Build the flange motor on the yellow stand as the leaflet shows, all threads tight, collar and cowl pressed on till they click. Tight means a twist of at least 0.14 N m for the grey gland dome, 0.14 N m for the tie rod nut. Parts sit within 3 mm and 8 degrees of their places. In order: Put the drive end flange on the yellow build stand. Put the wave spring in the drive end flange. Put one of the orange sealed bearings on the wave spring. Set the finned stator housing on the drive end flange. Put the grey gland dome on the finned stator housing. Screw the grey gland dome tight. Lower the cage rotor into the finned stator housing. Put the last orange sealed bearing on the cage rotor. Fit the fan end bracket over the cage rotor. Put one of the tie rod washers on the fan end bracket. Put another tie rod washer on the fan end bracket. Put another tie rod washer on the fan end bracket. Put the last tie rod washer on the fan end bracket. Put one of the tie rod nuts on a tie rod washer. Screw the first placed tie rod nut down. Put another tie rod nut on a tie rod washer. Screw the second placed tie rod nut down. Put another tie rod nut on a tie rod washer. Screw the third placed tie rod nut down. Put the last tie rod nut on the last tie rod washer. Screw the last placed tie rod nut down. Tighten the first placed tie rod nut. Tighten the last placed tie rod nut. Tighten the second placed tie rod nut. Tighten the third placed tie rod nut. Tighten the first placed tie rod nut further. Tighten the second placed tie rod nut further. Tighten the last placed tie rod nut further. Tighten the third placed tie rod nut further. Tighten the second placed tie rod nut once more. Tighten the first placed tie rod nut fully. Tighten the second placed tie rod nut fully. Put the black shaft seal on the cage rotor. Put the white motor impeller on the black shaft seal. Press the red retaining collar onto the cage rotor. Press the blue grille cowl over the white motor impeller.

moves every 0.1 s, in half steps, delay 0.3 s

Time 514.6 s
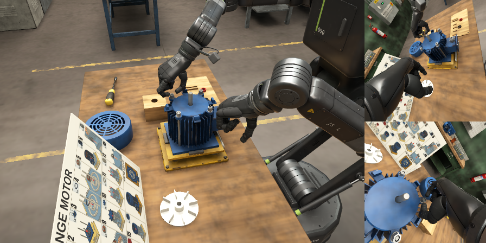C539 R490627438497599510415503447010t518529607i518565608m506544573r490540564l478539557e541571521 L532611376497600502572504431022t515479624i515428625m506456574r490460566l479461559e614601346

R502444499
R503468501
hold
hold
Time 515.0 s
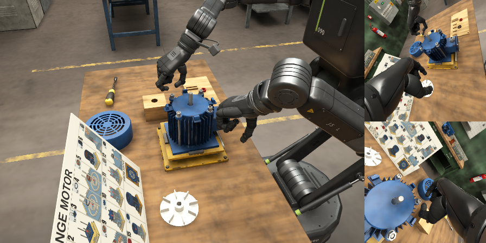C539 R489620438497599510415503447010t518529607i518565608m506544574r490540566l478539559e541568521 L532611376497600502572504431022t515479624i515428625m506456574r490460566l479461559e614601346

hold
Rt500499501i500501502
R502496503t500493509i498509511
Rt501478517i497524517
Rt500469516i498532513
R501498502t498470508i500526505
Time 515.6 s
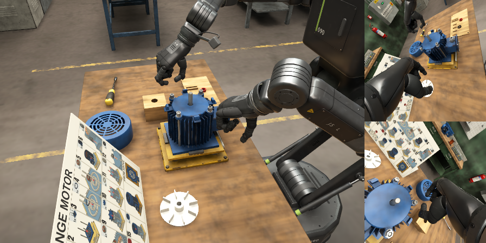C539 R489616438497599510415503447011t518529607i518565609m506544574r490540566l479539559e541566521 L532611376497600502572504431022t515479624i515428625m506456574r490460566l479461559e614601346

Rt498480500i501515499
Rt497489498i500507499
hold
Rt499498499
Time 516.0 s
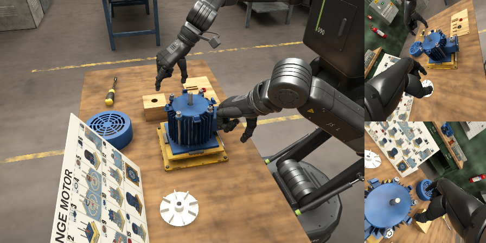C539 R489616438497599510415503447058t518498625i515599625m506544574r490540566l479539559e541566521 L532611376497600502572504431022t515479624i515428625m506456574r490460566l479461559e614601346

hold
R510500497500494500500t500505501i500499500
R524502489497486499500t500509503i500495502r500500499
R536502482496478498500t500507501i500498500r499500500e501500509
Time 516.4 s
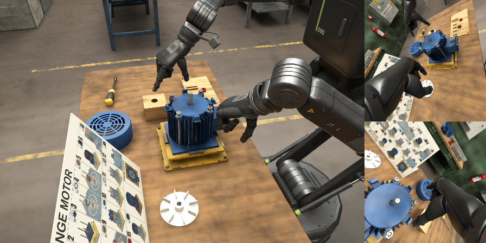C539 R489616438497599510415503447070t515488623i515604624m506544574r490540566l479539559e541566521 L532611376497600502572504431022t515479624i515428625m506456574r490460566l479461559e614601346

R543500478496472498500t500506500i500497500
R545498474496470498500t500509500i500492500
R544500472495470496500t500505500i500493501
R541500474495472496500t500514501i500484501m500500498r501500498l500500498
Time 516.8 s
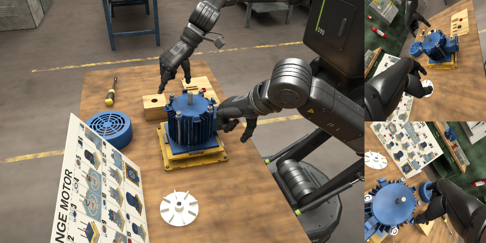C539 R494617435497600508422503438060t515496625i515599625m506544574r490540566l479539559e541566522 L532611376497600502572504431022t515479624i515428625m506456574r490460566l479461559e614601346

R542500476495472496500t500501500i500500499m500500501r501500500l500499500
R543500475495470496500t500504499i500497499m500500501
R543498475497472495500t500506499i500496499r500500501l500500501
R543498475498472497500t500509500i500488500
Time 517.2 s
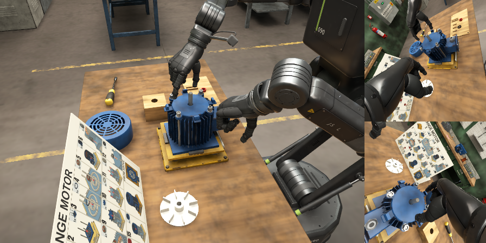C539 R503617429498600505437503423043t515507625i515586626m506544573r490540565l479539559e541568523 L532611376497600502572504431022t515479624i515428625m506456574r490460566l479461559e614601346

R542498476498472497500t500511500i500488500
R540504477497472495500t500510500i500488500
R540508477497474495500t500509500i500488500
R533514481498478497500t500509500i500488500e501510486
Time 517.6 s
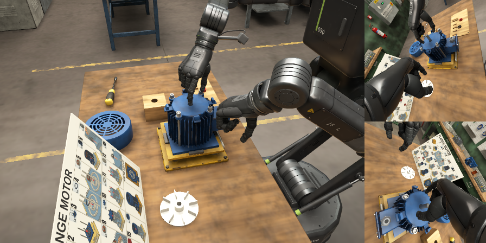C539 R512617423500600503454503411034t515513625i515580625m506544574r490540566l478539559e541570521 L532611376497600502572504431022t515479624i515428625m506456574r490460566l479461559e614601346

R524522489498484497500t500509500i500495500
R511522496499492498500t500504500i500496500
Rt500504500
Rt500507498i501491498m500500499r500500499l501500499
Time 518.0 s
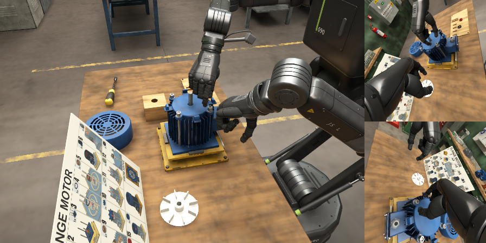C539 R519619418502600502469503405017t515523625i515567626m506544574r490540566l478539559e541572519 L532611376497600502572504431022t515479624i515428625m506456574r490460566l479461559e614601346

Rt501514496i502485495m500500497r500500497l501500497
Rt500501500i500501500m499500500r500500501l501500500
Rm500500501r500500501l500500501
Rt499493502
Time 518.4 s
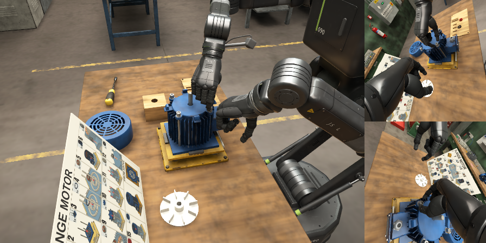C539 R520622417503600502472503404008t515530624i515562625m506544574r490540566l479539559e541574519 L532611376497600502572504431022t515479624i515428625m506456574r490460566l479461559e614601346

hold
hold
hold
hold
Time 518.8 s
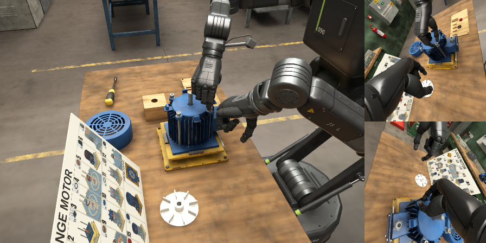C539 R520622418503600502472503404007t515531624i516563625m506544574r490540566l479539559e541574519 L532611376497600502572504431022t515479624i515428625m506456574r490460566l479461559e614601346

R513510499
R524518498
R526516513
R516504528
R499498526
R485496511
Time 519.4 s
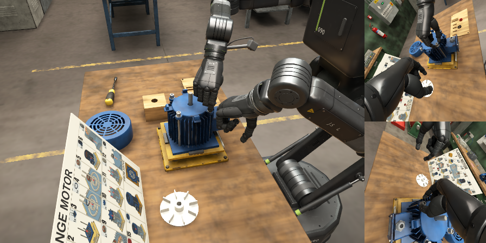C539 R523625417503600502472503404008t515530624i516563625m506544574r490540566l479539559e541575520 L532611376497600502572504431022t515479624i515428625m506456574r490460566l479461559e614601346

R477498504i499500500
R474498508
R475500517
R479500519i499496499
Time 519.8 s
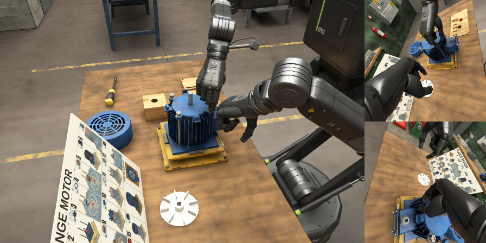C539 R523625420503600502473503404008t515530624i516564625m506544574r490540566l479539559e541576522 L532611376497600502572504431022t515479624i515428625m506456574r490460566l479461559e614601346

R480498489i500494499
R483496454i500495499
R497496455i500499500
R513496483e500492484
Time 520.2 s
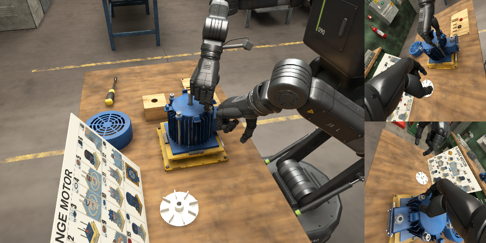C539 R518625422503600502472503404009t515530624i515565626m507544574r490540566l479539559e541576522 L531611377497600502572504431022t515479624i515428625m506456574r490460566l479461559e614601346

R521496500t502501500i500501500e498490501
R525496499
R526496492t507502500
R526496489
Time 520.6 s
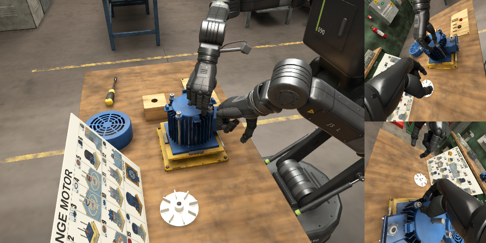C539 R517625415503600502472503404009t511529624i515563625m507544574r490540566l479539559e542576516 L532611376497600503572504431022t515479624i515428625m506456574r490460566l479461559e614601346

R530496515t510506499
R529498546t509510499
R508500546t503505499
R490498522t498500500
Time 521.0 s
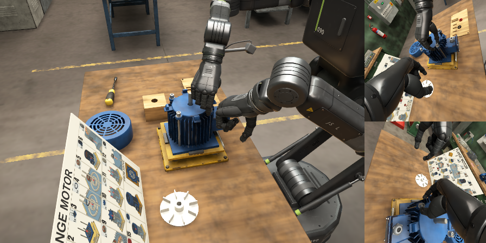C539 R521625415503600502472503404014t513524625i515563625m507544574r490540566l479539559e541575517 L532611377497600502572504431022t515479624i515428625m506456574r490460566l479461559e614601346

R480498505t496498500
R476500507
R475500517i499497499
R474498519i499495499
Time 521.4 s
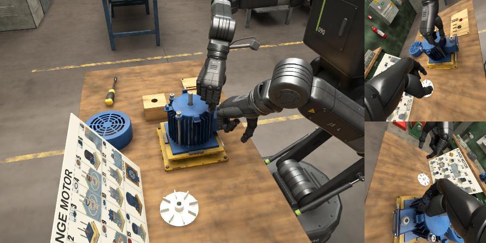C539 R523625420503600502473502404008t518532624i516566626m507544574r490540566l479539559e541575522 L532611376497600502572504431022t515479624i515428625m506456574r490460566l479461559e614601346

R475498489i500493499
R481498455i501494499
R500498456i500499500
R516498484i500501500
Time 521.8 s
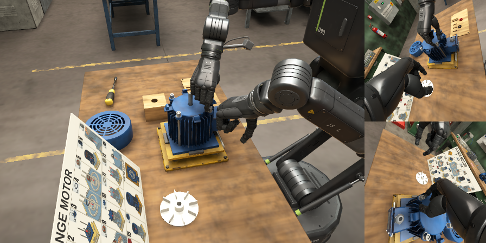C539 R518625422503600502472503404010t515530624i515567626m507544574r490540566l479539559e541576523 L532611376497600502572504431022t515479624i515428625m506456574r490460566l479461559e614601346

R523496500e499492503
R525496499
R524496489t506502500i500501500
R523498487t508504500
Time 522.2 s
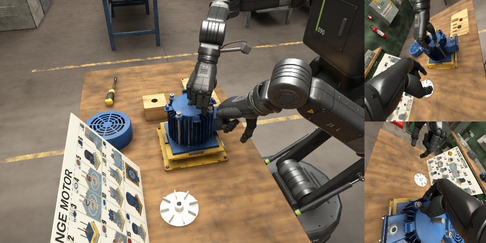C539 R517625416503600502472503404009t511529624i515562625m507544574r490540566l479539559e542576516 L532611376497600503572504431022t515479624i515428625m506456574r490460566l479461559e614601346

R527496515t509507500
R525496543t508510499
R507498544t502505499
R490498522t498500500
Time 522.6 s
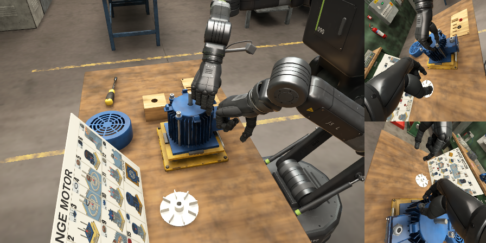C539 R520625415503600502472503404015t511523625i516563625m507544574r490540566l479539559e542575515 L532611377497600502572504430022t515479624i515428625m506456574r490460566l479461559e614601346

R482498508t497498500
R477498509
R477500516i499496500
R479500516t499500500
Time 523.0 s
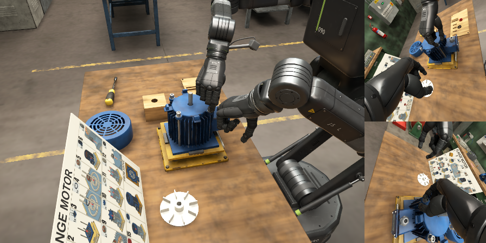C539 R523625420503600502472502404007t518532624i516565626m506544574r490540566l479539559e541575522 L532611376497600502572504431022t515479624i515428625m506456574r490460566l479461559e614601346

R480502489i499493499
R484500456i500494498
R498498457i500499499
R513496483i500502500e500494484
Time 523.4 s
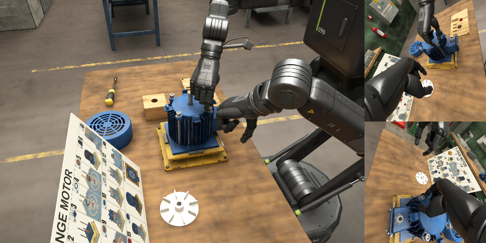C539 R518625422503600502472503404010t515530624i515566626m507544574r490540566l479539559e541576523 L532611376497600502572504431022t515479624i515428625m506456574r490460566l479461559e614601346

R522496499e498490501
R524496498t505503500
R525496490
R525496488t508506499
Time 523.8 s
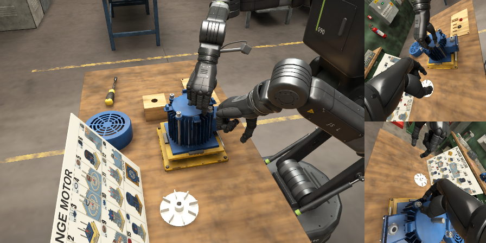C539 R517625416503600502472503404010t510528624i515562625m507544574r490540566l479539559e542575516 L532611376497600503572504431022t515479624i515428625m506456574r490460566l479461559e614601346

R529496514t509508499
R525496543t508511498
R505498545t501504499
R490498522t498499500
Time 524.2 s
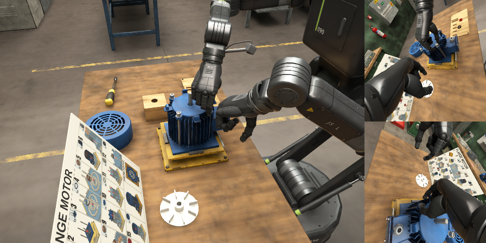C539 R521625415503600502472503404015t512523625i515563625m507544574r490540566l479539559e542575516 L532611377497600502572504430022t515479624i515428625m506456574r490460566l479461559e614601346

R481498507t497498501
R477498509t497498501
R479498516i499497499
R482498517i499495499
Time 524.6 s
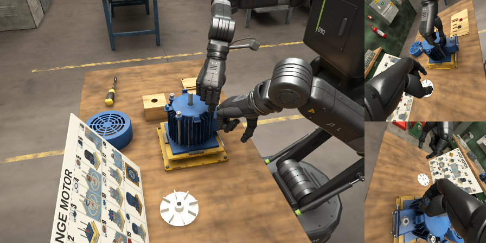C539 R522625420503600502472502404008t517532624i516566626m506544574r490540566l479539559e541575522 L532611376497600502572504431022t515479624i515428625m506456574r490460566l479461559e614601346

R481496490
R481494458
R487496457i500499500
R496498481i500501500
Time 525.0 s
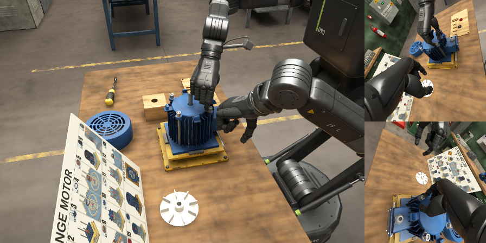C539 R519625422503600502472503404009t515530625i515565626m507544574r490540566l479539559e541575523 L532611376497600502572504431022t515479624i515428625m506456574r490460566l479461559e614601346

hold
hold
Rt502500499
hold
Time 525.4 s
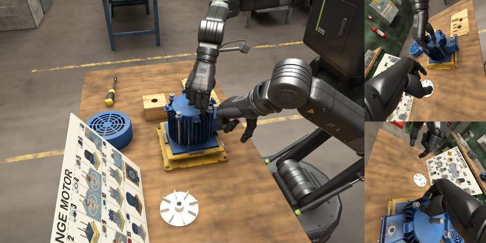C539 R516625415503600502472503404008t514530625i515562625m507544574r490540566l479539559e542575515 L532611376497600503572504431022t515479624i515428625m506456574r490460566l479461559e614601346

R507498500
R515498503
R523498503
R525498499e499492498
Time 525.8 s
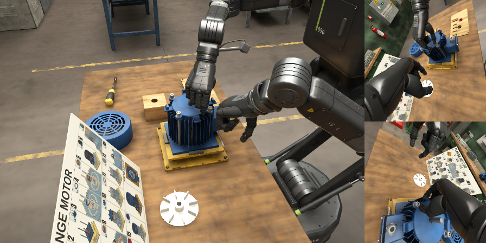C539 R516625416503600502472503404008t515530624i515563625m507544574r490540566l479539559e542575515 L532611376497600502572504431022t515479624i515428625m506456574r490460566l479461559e614601346

R524500493t506501501
R523500487
R521508504t504502501
R519508537t501502500
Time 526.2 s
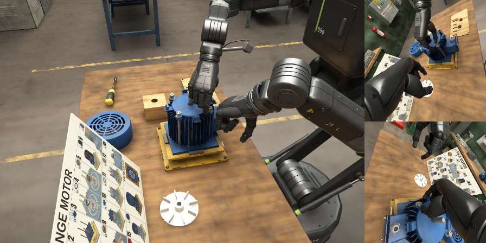C539 R518625416503600502472503404009t511529624i515563625m507544574r490540566l479539559e541575516 L532611377497600502572504431022t515479624i515428625m506456574r490460566l479461559e614601346

R509500552
R497496534t499500500
R487496510t499500500
R480502505
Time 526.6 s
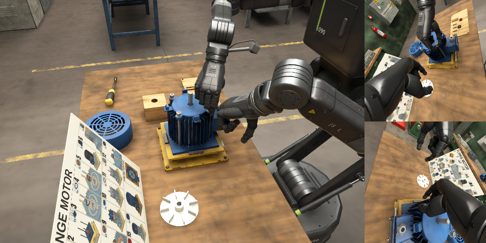C539 R523625417503600502472503404008t517530625i515563625m507544574r490540566l479539559e541574519 L532611376497600503572504431022t515479624i515428625m506456574r490460566l479461559e614601346

R479504512
R484506521
R484508505
R481502463
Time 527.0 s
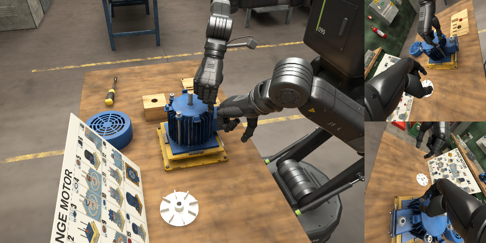C539 R520624420502600501472502404008t515530624i516564625m507544575r490540566l479539559e541575522 L532611376497600502572504431022t515479624i516428625m506456574r490460566l478461559e614601346

R489496449
R506498471
R520500498e499494498
R526498501e500490507
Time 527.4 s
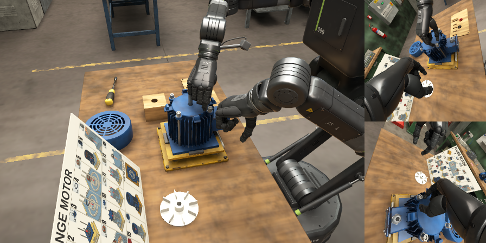C539 R516625418503600502472503404008t515531624i515563625m507544574r490540566l479539559e542575516 L532611377497600502572504431022t515479624i515428625m506456574r490460566l479461559e614601346

R527498494e500496496
R524498486t507502500
R523498500t506504499
R525498536t503506499
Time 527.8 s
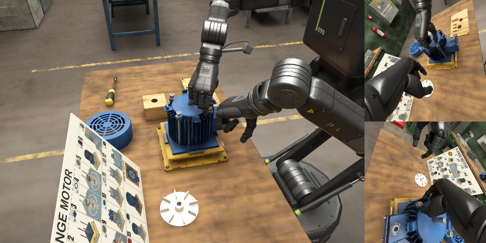C539 R519625416503600502472503404010t511528625i516563625m507544574r490540566l479539559e541574516 L532611377497600502572504431022t515479624i516428625m506456574r490460566l478461559e614601346

R515498554
R498496536t499500500
R485496511
R478500506
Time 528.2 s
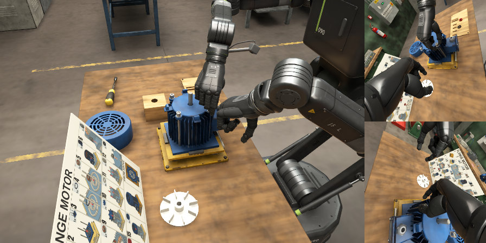C539 R523625417503600502472503404008t516530624i515563625m507544574r490540566l479539559e541574518 L532611376497600503572504431022t515479624i515428625m506456574r490460566l479461559e614601346

R475502512
R478506522
R482512506
R483510466
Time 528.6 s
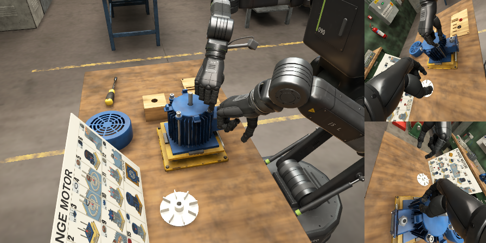C539 R521624420503600501473502404009t515530624i516564625m507544575r490540566l479539559e541574522 L532611376497600502572504431022t515479624i516428625m506456574r490460566l478461559e614601346

R493502448
R510496469e502492467
R519494493
R521496500
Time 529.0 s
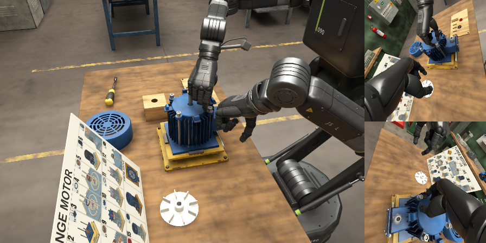C539 R517626418503600502472503404008t515530624i515563625m507544574r490540566l479539559e541576516 L531611377497600502572504431022t515479624i515428625m506456574r490460566l479461559e614601346

R519498493t504504500
R519498485
R518500492
R512500514
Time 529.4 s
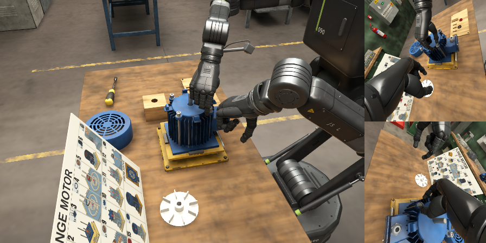C539 R519625416503600502472503404013t511526625i516563625m507544574r490540566l479539559e541574516 L532611377497600502572504431022t515479624i516428625m506456574r490460566l478461559e614601346

R503498529
R488496528
R484496516
hold
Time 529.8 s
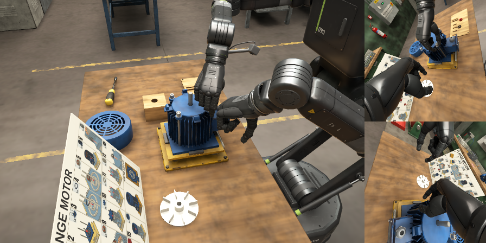C539 R522625415503600502472503404008t516530625i515563625m507544574r490540566l479539559e541574518 L532611376497600503572504431022t515479624i515428625m506456574r490460566l479461559e614601346

hold
hold
Rt499500500
hold
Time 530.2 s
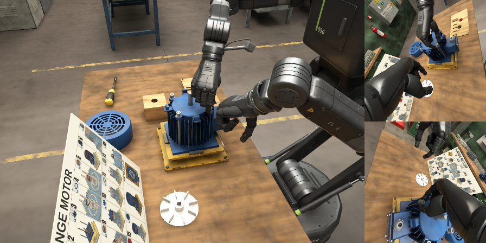C539 R520625418503600502472503404008t516530625i515563625m507544574r490540566l479539559e541575519 L532611377497600502572504431022t515479624i515428625m506456574r490460566l479461559e614601346

hold
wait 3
R513498499
R522500499
R523500512
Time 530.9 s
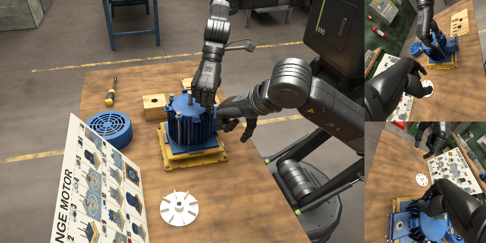C539 R520625418503600502472503404008t515530625i516563625m507544574r490540566l479539559e541575519 L532611376497600502572504431022t515479624i515428625m506456574r490460566l478461559e614601346

R516498528
R502496524
R490496510
R481498507
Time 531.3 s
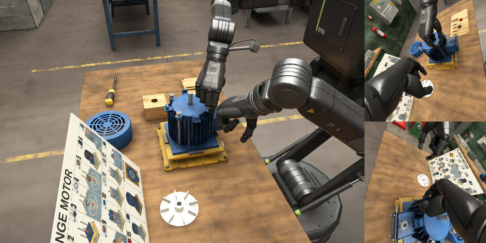C539 R523625419503600502472503404008t515530625i515563625m507544574r490540566l479539559e541575520 L532611376497600502572504431022t515479624i515428625m506456574r490460566l479461559e614601346

R478500510
R479504519
R480508518e499496503
R480510486
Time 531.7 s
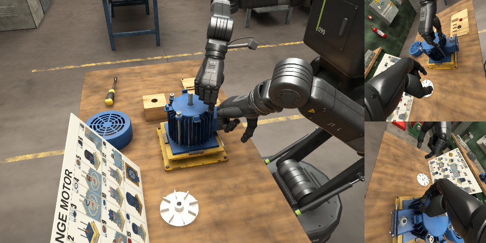C539 R522624420503600501473502404009t515530625i516564625m507544575r490540566l479539559e541575522 L532611376497600502572504431022t515479624i516428625m506456574r490460566l478461559e614601346

R484506452
R499498454
R514496485
R523496503
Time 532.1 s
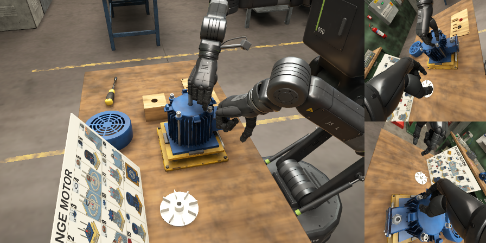C539 R517625418503600502472503404008t515530625i515563625m507544574r490540566l479539559e541575518 L532611377497600502572503431022t515479624i515428625m506456574r490460566l479461559e614601346

R525496504t504501500
R523498491t505502500
R520500486
R517502502t502505499
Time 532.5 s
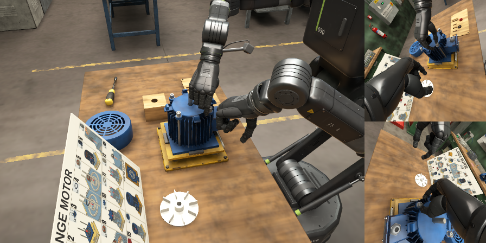C539 R519625416503600502472503404011t510527625i516563625m507544574r490540566l479539559e541574516 L532611376497600502572504431022t515479624i516428625m506456574r490460566l478461559e614601346

R511502524t501503499
R495498531t500501500
R483496523
R488496511
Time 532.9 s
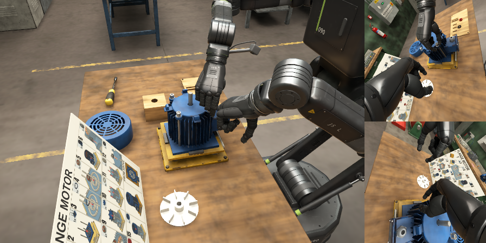C539 R523625415503600502472503404008t515530624i515563625m507544574r490540566l479539559e542574516 L532611376497600503572504431022t515479624i515428625m506456574r490460566l479461559e614601346

hold
hold
hold
R501474502
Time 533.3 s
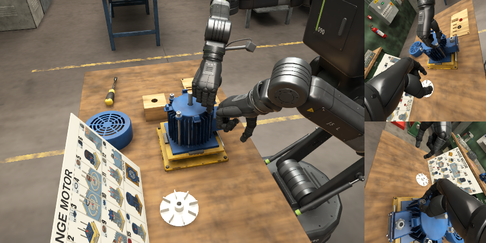C539 R520625418503600502472503404008t515531625i515563625m507544574r490540566l479539559e541575519 L532611377497600502572504431022t515479624i515428625m506456574r490460566l479461559e614601346

R502452503e498470497
R501440502
R500448504
R501466502
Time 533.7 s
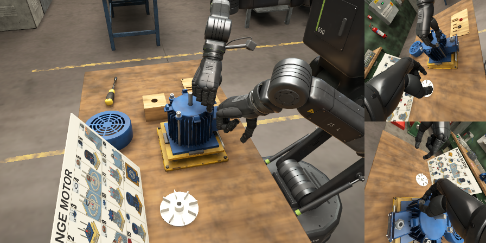C539 R520622418503600502472503404008t515531625i515563625m507544574r490540566l479539559e541574519 L532611376497600502572504431022t515479624i515428625m506456574r490460566l479461559e614601346

hold
hold
hold
R502498503t500498500i500502501
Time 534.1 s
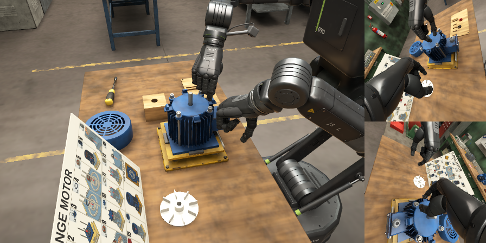C539 R520614418503600502472503404008t515531625i515563625m507544574r490540566l479539559e541568519 L532611376497600502572504431022t515479624i515428625m506456574r490460566l479461559e614601346

Rt500490502i499513503
Rt500475502i499527502
Rt500465499i500535498
Rt500467497i501529496
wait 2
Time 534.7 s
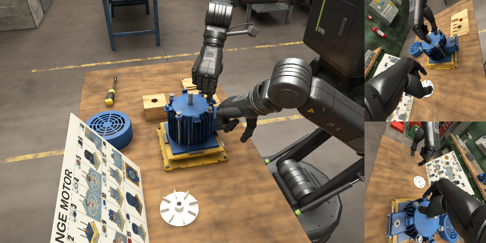C539 R520614418503600502472503404025t515520626i515577628m507544574r490540566l479539559e541568519 L532611376497600502572504431022t515479624i515428625m506456574r490460566l479461559e614601346

hold
hold
hold
hold
